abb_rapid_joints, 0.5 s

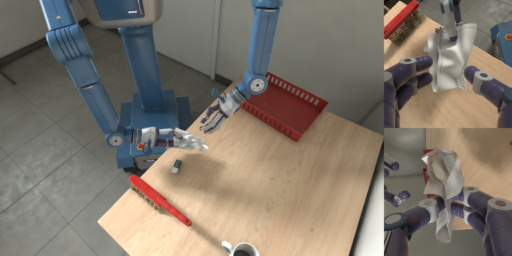R joints 82 -18 64 101 -65 16, 502 150 86, -1 95 -30, 3 -30 -95, 0, tips 0 -8 143, 12 6 144, -12 7 145. L joints 115 38 96 45 -43 -86, 500 255 156, 15 -72 -67, -95 7 -29, 37, tips 0 28 145, 12 -26 147, -12 -27 147. Torso joints 689. Camera 997 153 799, -60 6 -80, 13 99 -2
T_ROB_R: MoveAbsJ [81.9,-18.1,63.8,100.6,-65.4,15.8], vmax, fine, tool0;
T_ROB_R: g_MoveTo 0.0;
T_ROB_R: Set_thumb [0.0,-8.3,143.4];
T_ROB_R: Set_index [11.5,6.3,144.4];
T_ROB_R: Set_middle [-11.5,7.2,144.9];
T_ROB_L: MoveAbsJ [115.2,38.3,95.6,44.7,-43.4,-85.8], vmax, fine, tool0;
T_ROB_L: g_MoveTo 37.3;
T_ROB_L: Set_thumb [0.0,27.9,145.5];
T_ROB_L: Set_index [11.5,-26.2,146.9];
T_ROB_L: Set_middle [-11.5,-26.7,146.8];
Set_torso [688.7];

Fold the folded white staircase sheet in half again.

T_ROB_R: MoveAbsJ [82.3,-18.4,64.4,101.5,-66.0,36.4], vmax, fine, tool0;
T_ROB_R: Set_thumb [0.0,8.1,134.5];
T_ROB_R: Set_index [11.5,-4.7,139.3];
T_ROB_R: Set_middle [-11.5,-4.3,140.0];
T_ROB_L: MoveAbsJ [118.3,35.8,98.4,42.7,-39.4,-76.9], vmax, fine, tool0;
T_ROB_L: g_MoveTo 37.5;
T_ROB_L: Set_thumb [0.0,27.7,145.7];
T_ROB_L: Set_index [11.5,-26.6,147.0];
T_ROB_L: Set_middle [-11.5,-27.3,147.1];
